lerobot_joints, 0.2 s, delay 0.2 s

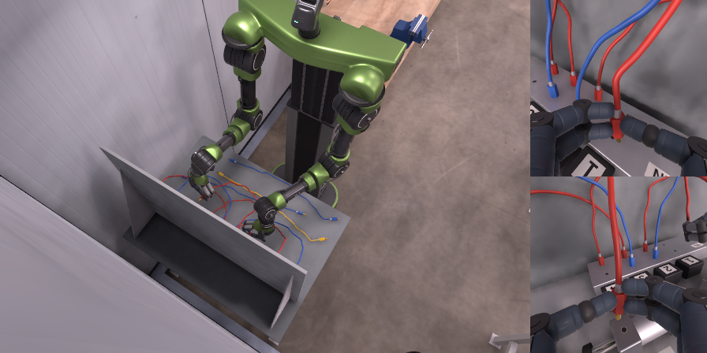R joints -3 -2 119 -22 -104 -85, 493 -201 1089, 30 32 -90, 4 94 34, 4, tips 0 -10 127, 12 11 130, -12 11 131. L joints -23 -1 95 -16 -85 -53, 506 27 964, 35 -47 -81, -3 86 -51, 4, tips 0 10 126, 12 -12 130, -12 -11 131. Torso joints 828. Base. Camera 880 404 2692, -34 -25 -91, -53 85 -3
{"right_j1.pos": -2.6, "right_j2.pos": -2.0, "right_j3.pos": 119.0, "right_j4.pos": -22.5, "right_j5.pos": -104.2, "right_j6.pos": -84.8, "right_grip.pos": 3, "right_thumb_x.pos": 0.0, "right_thumb_y.pos": -10.2, "right_thumb_z.pos": 126.7, "right_index_x.pos": 11.5, "right_index_y.pos": 11.0, "right_index_z.pos": 130.4, "right_middle_x.pos": -11.5, "right_middle_y.pos": 10.9, "right_middle_z.pos": 131.5, "left_j1.pos": -23.3, "left_j2.pos": -0.6, "left_j3.pos": 94.7, "left_j4.pos": -16.2, "left_j5.pos": -85.1, "left_j6.pos": -52.8, "left_grip.pos": 3, "left_thumb_x.pos": 0.0, "left_thumb_y.pos": 9.7, "left_thumb_z.pos": 125.5, "left_index_x.pos": 11.5, "left_index_y.pos": -11.8, "left_index_z.pos": 129.9, "left_middle_x.pos": -11.5, "left_middle_y.pos": -11.4, "left_middle_z.pos": 130.7, "t1.pos": 828.0, "forward.pos": 0.0, "left.pos": 0.0, "turn_left.pos": 0.0}

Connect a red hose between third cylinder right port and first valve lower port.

{"right_j1.pos": -4.6, "right_j2.pos": 1.2, "right_j3.pos": 114.4, "right_j4.pos": -26.4, "right_j5.pos": -98.4, "right_j6.pos": -92.7, "right_grip.pos": 0, "right_thumb_x.pos": 0.0, "right_thumb_y.pos": 2.6, "right_thumb_z.pos": 118.7, "right_index_x.pos": 11.5, "right_index_y.pos": -0.9, "right_index_z.pos": 123.3, "right_middle_x.pos": -11.5, "right_middle_y.pos": -3.2, "right_middle_z.pos": 122.5, "left_j1.pos": -26.9, "left_j2.pos": 5.9, "left_j3.pos": 77.6, "left_j4.pos": -25.6, "left_j5.pos": -77.0, "left_j6.pos": -56.6, "left_grip.pos": 0, "left_thumb_x.pos": 0.0, "left_thumb_y.pos": -7.1, "left_thumb_z.pos": 113.7, "left_index_x.pos": 11.5, "left_index_y.pos": 4.8, "left_index_z.pos": 119.7, "left_middle_x.pos": -11.5, "left_middle_y.pos": 6.4, "left_middle_z.pos": 119.6, "t1.pos": 828.0, "forward.pos": 0.1, "left.pos": 0.0, "turn_left.pos": 0.0}
